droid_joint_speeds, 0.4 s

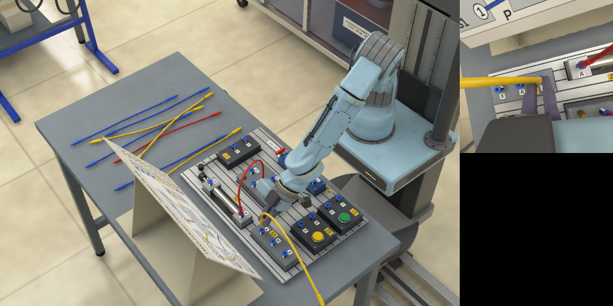R joints -40 34 -28 111 -37 2 60, 627 152 97, 64 -4 -77, -5 -100 1, 9. Torso joints 455. Base. Camera 1202 881 1398, -37 -56 -74, -80 60 -5

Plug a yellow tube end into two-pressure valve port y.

[-0.01, 0.02, -0.02, 0.00, 0.01, -0.02, 0.01, 1.00, 0.000, 0.000, 0.000, 0.000]
